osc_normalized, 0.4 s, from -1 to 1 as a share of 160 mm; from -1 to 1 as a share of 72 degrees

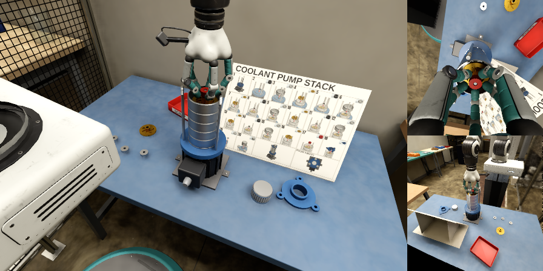R 459 -89 299, 0 0 -100, 89 -46 -1, 31, tips 0 -23 147, 23 -7 147, 14 19 146, -13 19 146, -22 -7 147. Base. Camera 34 -304 584, 66 33 -68, 48 -88 3

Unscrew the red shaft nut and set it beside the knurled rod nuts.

[-0.002, 0.000, 0.002, -0.001, 0.002, -0.189, 0.69, 0.000, 0.031, 0.000, -0.032, 0.006, 0.000, -0.021, -0.016, -0.002, 0.013, -0.019, -0.001, 0.033, 0.007, -0.001, 0.000, 0.000, 0.000]
